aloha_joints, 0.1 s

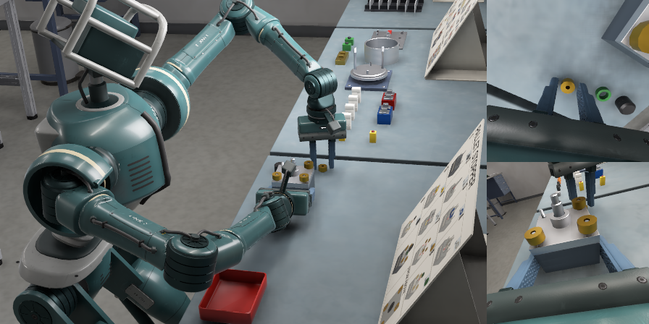R joints 82 25 -101 103 -34 13 -69, 398 143 26, -4 96 -29, 100 4 0, 84. L joints -42 133 32 106 117 -66 145, 440 297 23, 0 0 -100, -95 -30 0, 30. Torso joints 280. Base. Camera 796 -1417 943, -27 84 -46, 96 27 -7
[-0.730, 2.317, 0.552, 1.855, 2.036, -1.146, 2.523, 0.27, 1.438, 0.431, -1.762, 1.801, -0.602, 0.224, -1.200, 0.76, 0.280, 0.000, 0.000, 0.000]

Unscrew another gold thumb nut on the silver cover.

[-0.701, 2.315, 0.563, 1.848, 2.057, -1.183, 2.500, 0.27, 1.434, 0.433, -1.759, 1.802, -0.602, 0.224, -1.202, 0.67, 0.280, 0.000, 0.000, 0.000]
